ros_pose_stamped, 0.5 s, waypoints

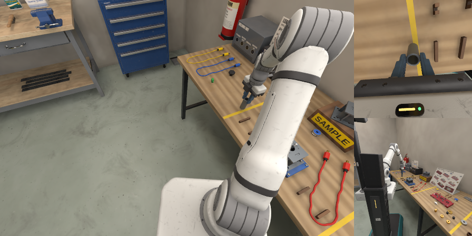R 597 -180 92, 1 -1 -100, -92 -38 -1, 29. Base. Head 4 54. Camera -2 154 712, 59 4 -81, 6 -100 0
pose: {position: {x: 0.5967, y: -0.1798, z: 0.0924}, orientation: {x: 0.832, y: -0.555, z: 0.006, w: 0.001}}
gripper: {position: 0.0291}
base: {forward: 0.0000, left: 0.0000, turn_left: 0.000}
head: {pan: 0.064, tilt: 0.940}

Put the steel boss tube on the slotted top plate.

pose: {position: {x: 0.5683, y: -0.1950, z: 0.2009}, orientation: {x: 0.831, y: -0.556, z: 0.006, w: 0.000}}
gripper: {position: 0.0003}
base: {forward: -0.0001, left: 0.0000, turn_left: 0.000}
